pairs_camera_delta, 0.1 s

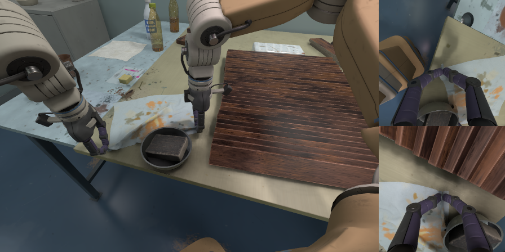R 26 0 531, 0 70 72, 16 71 -69, 0, tips 0 -6 146, 0 7 146. L -233 54 465, 0 57 82, -11 -82 57, 0, tips 0 9 144, 0 -5 144. Camera 1178, 0 -69 -72

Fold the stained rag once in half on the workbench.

R: position x=+0 y=+1 z=+1 rotation rx=-0.1 ry=+0.0 rz=+0.0 grip=+1 thumb thumb_x=+0 thumb_y=+33 thumb_z=-24 index index_x=+0 index_y=-46 index_z=-37 | L: position x=+12 y=-13 z=+0 rotation rx=+4.9 ry=+3.1 rz=+4.0 grip=+16 thumb thumb_x=+0 thumb_y=+8 thumb_z=+2 index index_x=+0 index_y=-11 index_z=+3
